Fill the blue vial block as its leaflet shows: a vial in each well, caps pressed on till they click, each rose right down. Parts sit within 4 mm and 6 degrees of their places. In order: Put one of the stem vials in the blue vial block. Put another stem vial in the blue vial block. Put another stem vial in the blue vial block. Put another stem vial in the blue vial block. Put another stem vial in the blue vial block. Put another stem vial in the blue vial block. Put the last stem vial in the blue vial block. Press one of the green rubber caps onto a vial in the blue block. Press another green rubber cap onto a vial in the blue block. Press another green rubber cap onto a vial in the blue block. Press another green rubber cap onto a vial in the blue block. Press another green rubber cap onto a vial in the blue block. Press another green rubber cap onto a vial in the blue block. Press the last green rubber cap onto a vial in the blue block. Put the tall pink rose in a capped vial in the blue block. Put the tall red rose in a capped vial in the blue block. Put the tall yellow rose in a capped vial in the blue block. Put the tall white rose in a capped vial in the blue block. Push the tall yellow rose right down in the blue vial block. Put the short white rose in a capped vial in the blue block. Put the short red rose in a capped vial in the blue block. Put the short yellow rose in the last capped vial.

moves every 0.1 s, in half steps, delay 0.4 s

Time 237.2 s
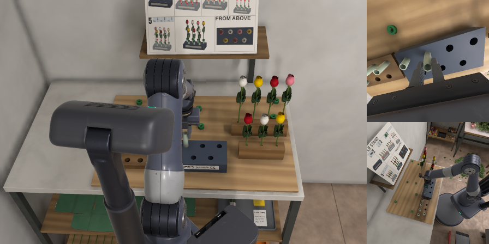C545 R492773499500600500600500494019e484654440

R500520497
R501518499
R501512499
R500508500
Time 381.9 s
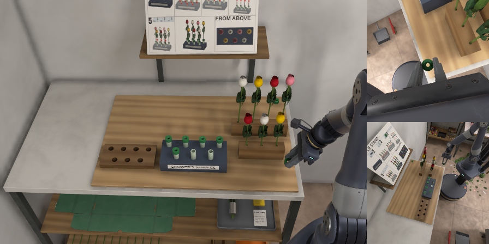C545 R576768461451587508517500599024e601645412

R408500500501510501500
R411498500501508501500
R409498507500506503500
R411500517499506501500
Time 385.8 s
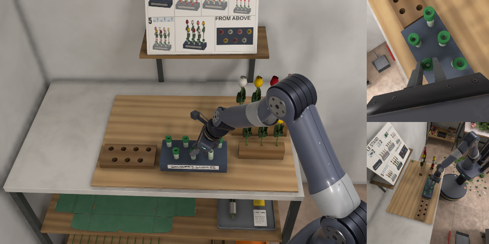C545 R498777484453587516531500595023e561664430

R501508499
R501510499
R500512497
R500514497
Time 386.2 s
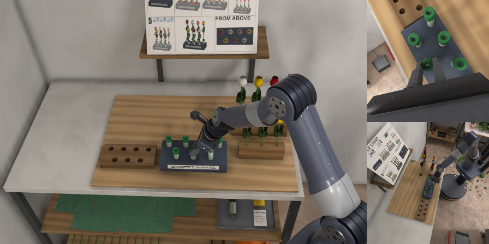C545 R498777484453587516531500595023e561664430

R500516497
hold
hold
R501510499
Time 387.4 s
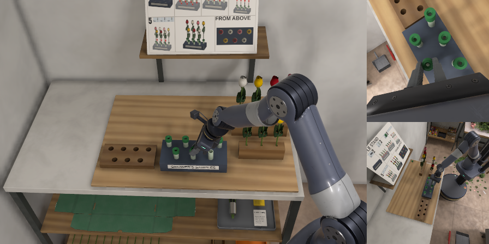C545 R498775484453587516531500595023e562663429

hold
R501496499500500497500
R501490499497500494500
R501486499495500489500
R504486499493500481500
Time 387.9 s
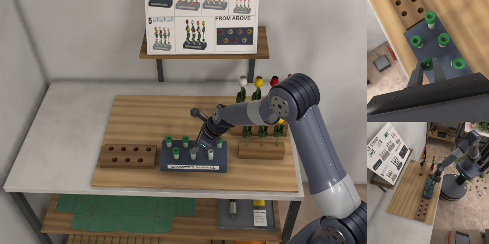C545 R498774484453587516531500595023e562662428

R503488500492500477500
R503490500492500477500
R503494500493500479500
R503494500493500479500
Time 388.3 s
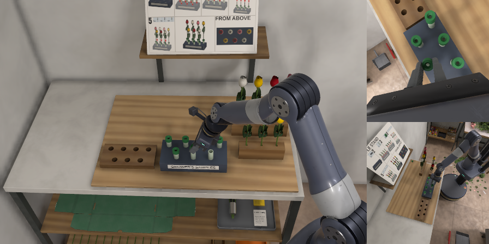C545 R498772484457589514531500595023e562662428

R503492500493500479500
R501490499493500479500
R501492499495500486500
R501496499497500491500
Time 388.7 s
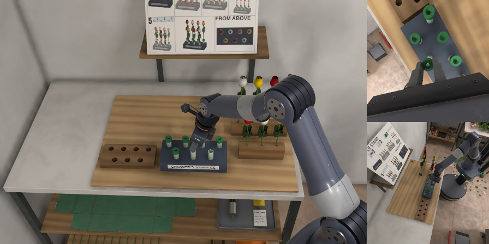C545 R499770484475596508531500595023e558664428

R503498500499500496500
hold
hold
hold
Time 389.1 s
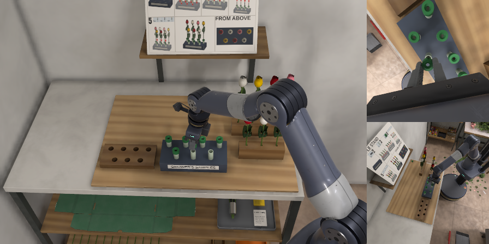C545 R499769484488599504531500595023e555667428

R501502499
R501506499
R501512499
R501516499
R501520499
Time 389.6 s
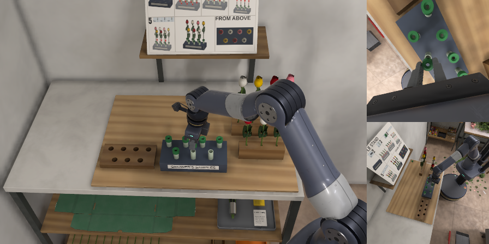C545 R499769484489599504531500595023e555667429

R503518500
R503512500
R503508500
hold
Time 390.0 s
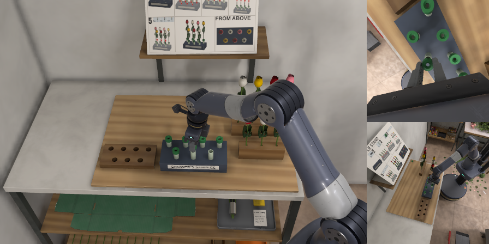C545 R499771484489599504531500595023e554668429

hold
hold
R500498497
R499500499
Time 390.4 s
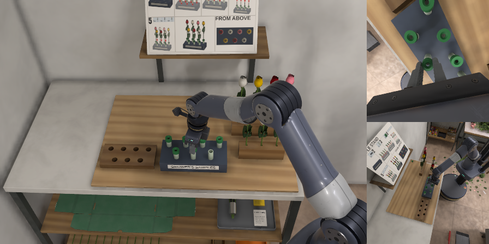C545 R499775484489599504531500595023e553669430

R500502500
R500502500
R501502499
R501504499
R503506500
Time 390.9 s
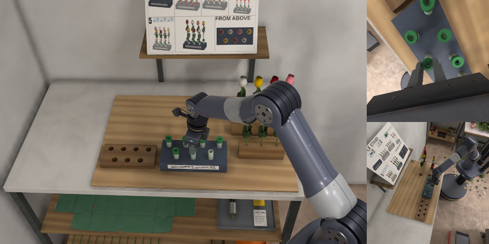C545 R499775484489599504531500595023e553669430

R503504500
R501502499
R501500499
hold
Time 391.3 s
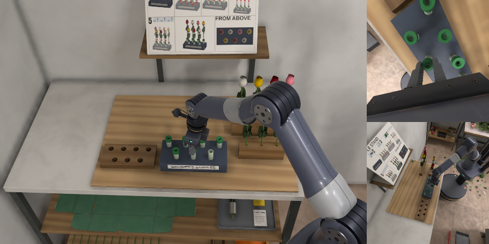C545 R498776484489599504531500595023e553670431

hold
R501502499
R501506499
R501506499
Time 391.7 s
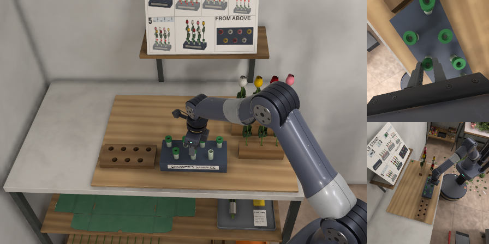C545 R498777484489599504531500595023e552670431

R501506499
R503508497
R503510497
R503512497
hold
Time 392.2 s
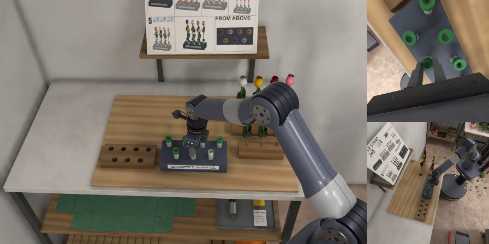C545 R498778484489599504531500595023e552671431

R503514497
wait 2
R501508499
R501504499
R501492499
R501482499
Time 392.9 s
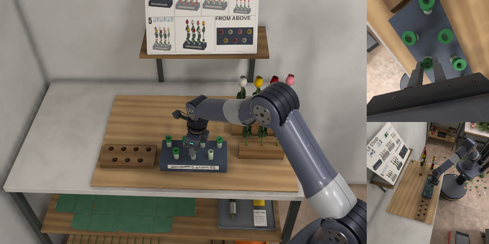C545 R498778484489599504531499595023e552671431

R501480499
R503484497
hold
hold
hold
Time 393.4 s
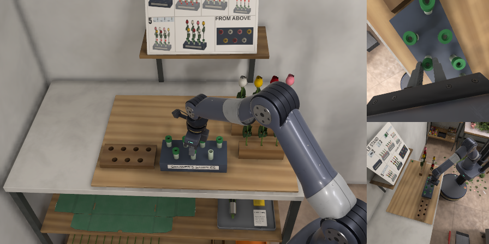C545 R498777484489599504531500595023e552670431

R501502499
R501506501
R503510500
R501514499
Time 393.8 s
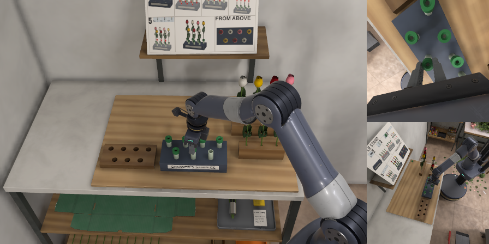C545 R498775484489599504531500595023e553669430

R501514499
R501508499
hold
hold
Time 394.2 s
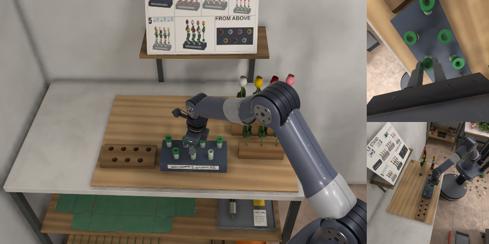C545 R498777484489599504531500595023e553670431

R501502499500500500519
hold
hold
hold
hold
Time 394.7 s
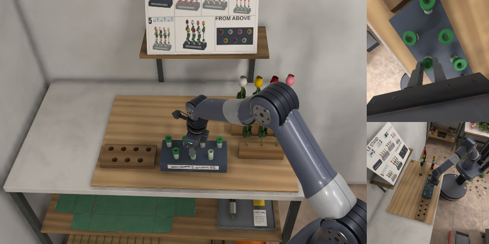C545 R498778484489599504531500595023e552671431

hold
hold
hold
R503494500
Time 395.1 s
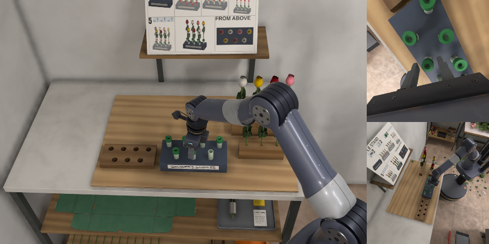C545 R498779484489599504531500595042e552671431

R503488500
R501478499
R501466499
R501464499
R501472499
R501484499
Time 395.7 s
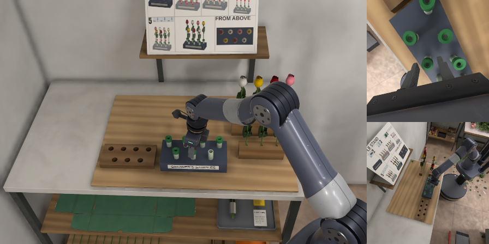C545 R498777484489599504531500595042e552671431

hold
hold
R503498500
hold
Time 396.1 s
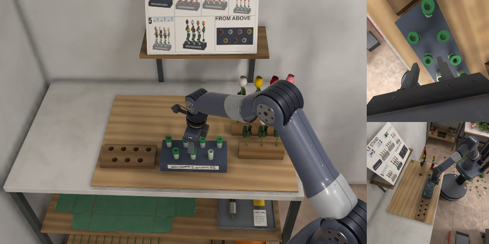C545 R498771484489599504531500595042e554668429

R509498494
R517496486
R533494474500500503500
R553492457
R569488447501500504500
R573488443
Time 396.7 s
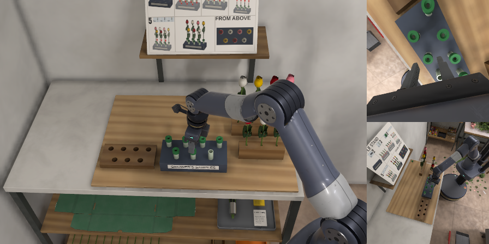C545 R500770483489599504531500595042e555666428

R573490443501500504500
R575490445
R579490452501502501500
R583492462500502503500
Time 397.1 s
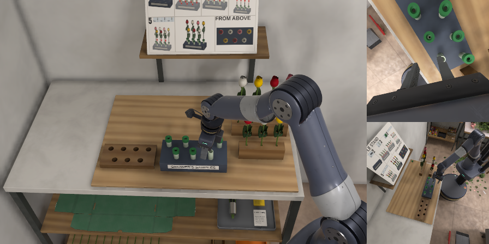C545 R511768474486599505531500595042e562659423

R585494476500504503500
R591494487501506501500
R593494496503506503500
R595494500501504504500
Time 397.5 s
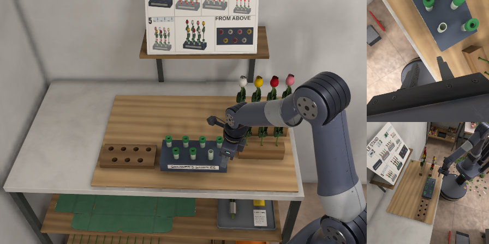C545 R528767463484599506532500595042e573650414

R595494500500506503500
R593496499501506501500
R592496497501506501500
R596496499501506501500
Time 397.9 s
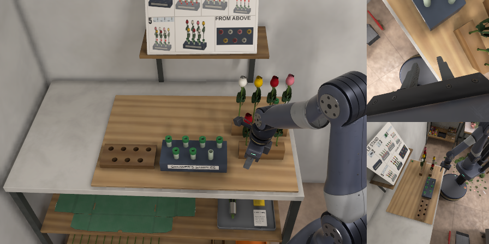C545 R548766461481598508536500593042e584645408

R595498500501506501500
R592500500501506501500
R593500499501506501500
R596496499501506501500
